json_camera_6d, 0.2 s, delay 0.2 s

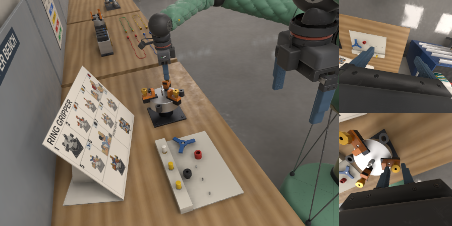R -13 -161 1090, 10 79 61, -5 -61 79, 31. L 246 -28 507, 10 79 61, 24 57 -79, 110. Camera 686, -10 -79 -61
{"right": {"position": [-0.013, -0.161, 1.090], "rotation": [-0.993, 0.111, 0.026, -0.047, -0.607, 0.794], "gripper": 0.031}, "left": {"position": [0.246, -0.028, 0.507], "rotation": [0.966, -0.224, 0.128, 0.237, 0.572, -0.785], "gripper": 0.110}}

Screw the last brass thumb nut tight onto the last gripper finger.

{"right": {"position": [-0.013, -0.162, 1.090], "rotation": [-0.580, 0.543, -0.607, -0.808, -0.290, 0.513], "gripper": 0.031}, "left": {"position": [0.246, -0.028, 0.507], "rotation": [0.966, -0.223, 0.129, 0.237, 0.572, -0.785], "gripper": 0.110}}
